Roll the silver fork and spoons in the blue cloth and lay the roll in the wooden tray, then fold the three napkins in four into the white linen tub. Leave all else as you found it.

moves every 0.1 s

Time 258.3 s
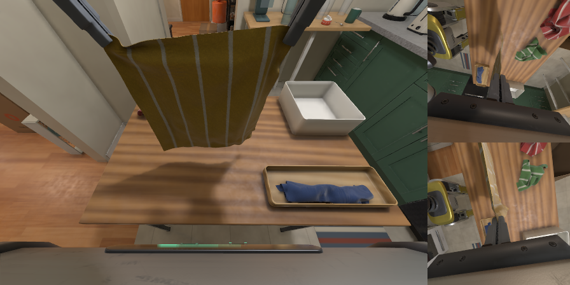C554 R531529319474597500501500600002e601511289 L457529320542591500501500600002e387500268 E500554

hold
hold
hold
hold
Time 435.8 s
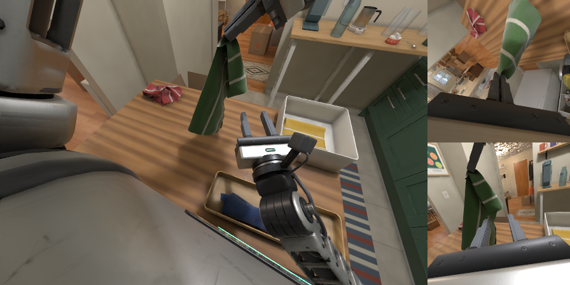C554 R524565315494498600600500506039e573603217 L508534343428568513514532407002e482483308 E529554

R500500500e514493512
R497500502500503500500e497499507 L501500500500498500500
R494501505500508500504e474507503 L502500501500495500500e508500496
R491502506501511500500e464510503 L502500500500493500500e511500492
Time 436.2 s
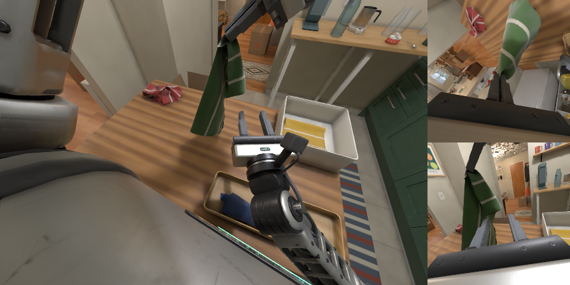C554 R523566316500498600600500500043e571603220 L508534343428568510517532407002e484483307 E529554

R492502506501511500500e466507505 L502499500501493500500e511500492
R494501504501508500500e484501511 L501499500500495500500
Re508495518 L501500500
Re521490522 L500501500500500500500
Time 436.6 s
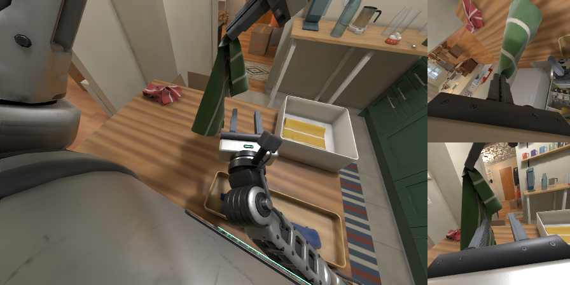C554 R520566317511496599599500489043e564604225 L509534343427569505524533409002e487483305 E529554

R501500500500500500503e523487523 L500500500
Re522485524
R500500500500500500496e521484524
R499500502500502500496e510488521
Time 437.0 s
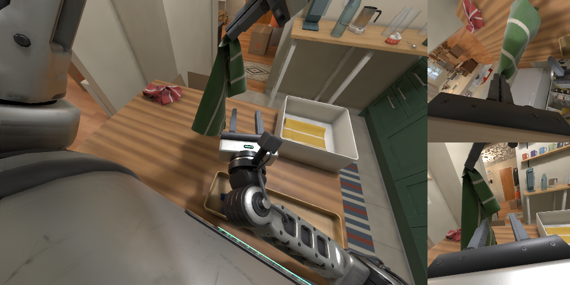C554 R520566317511496599599500489044e574598234 L509534343427568506524533409002e487483305 E529554

R496501504500507500500e489496516 L500500500500499500500
R492501506500510500500 L500501499500498499500
R491501506501511500500 L499501499
R491502506501511500500
